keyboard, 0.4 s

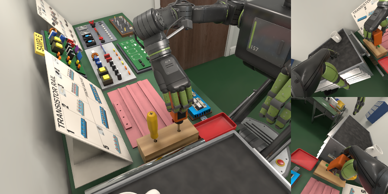R 54 427 437, 6 100 1, 42 -1 -91, 35, tips 18 21 124, 21 72 125, 4 71 125, -13 67 122, -28 68 110. L 243 307 293, 0 100 0, 87 0 49, 96, tips 15 12 123, 21 -106 124, 4 -106 125, -13 -107 122, -28 -104 102. Base. Camera 1431, -7 68 73, 100 10 0

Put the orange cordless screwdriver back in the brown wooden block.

R> f18 s2 x15
